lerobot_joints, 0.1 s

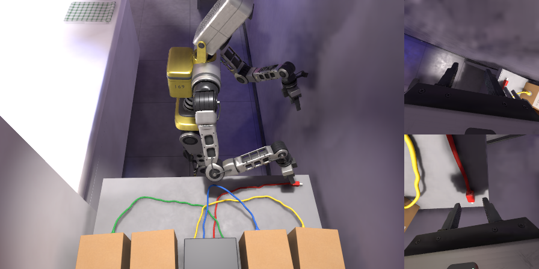R joints 8 39 -3 110 26 -87 9, 464 -385 66, 46 -17 -87, -2 98 -20, 50. L joints 41 -10 -33 95 13 -106 57, 500 -43 180, 41 -24 -88, 19 -92 33, 60. Torso joints 483. Base. Camera 56 -951 1272, -1 55 -84, 100 3 1
{"right_j1.pos": 7.6, "right_j2.pos": 39.1, "right_j3.pos": -2.7, "right_j4.pos": 109.6, "right_j5.pos": 26.0, "right_j6.pos": -86.6, "right_j7.pos": 8.9, "right_grip.pos": 45, "left_j1.pos": 41.4, "left_j2.pos": -10.2, "left_j3.pos": -32.8, "left_j4.pos": 94.9, "left_j5.pos": 12.6, "left_j6.pos": -106.2, "left_j7.pos": 56.8, "left_grip.pos": 54, "t1.pos": 483.0, "forward.pos": 0.0, "left.pos": 0.0, "turn_left.pos": 0.0}

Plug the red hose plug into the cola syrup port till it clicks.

{"right_j1.pos": 7.9, "right_j2.pos": 38.7, "right_j3.pos": -1.8, "right_j4.pos": 107.5, "right_j5.pos": 27.7, "right_j6.pos": -85.6, "right_j7.pos": 8.2, "right_grip.pos": 40, "left_j1.pos": 41.5, "left_j2.pos": -10.2, "left_j3.pos": -32.8, "left_j4.pos": 94.8, "left_j5.pos": 12.6, "left_j6.pos": -106.2, "left_j7.pos": 56.8, "left_grip.pos": 54, "t1.pos": 483.0, "forward.pos": 0.1, "left.pos": -0.2, "turn_left.pos": 0.0}
